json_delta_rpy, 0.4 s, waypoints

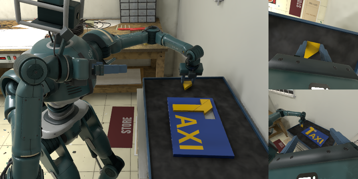R 367 -140 385, 39 87 -29, 91 -31 29, 110. L 425 459 32, -17 31 -94, 88 48 0, 43. Base. Camera 719 -608 695, -42 72 -55, 87 50 -1

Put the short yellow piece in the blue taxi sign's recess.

{"right": {"position": {"x": -0.2, "y": -0.3, "z": 0.0}}, "left": {"position": {"x": 22.7, "y": -23.8, "z": 34.6}, "rotation": {"roll": -0.4, "pitch": 0.6, "yaw": 21.4}, "grip": 0.31}}
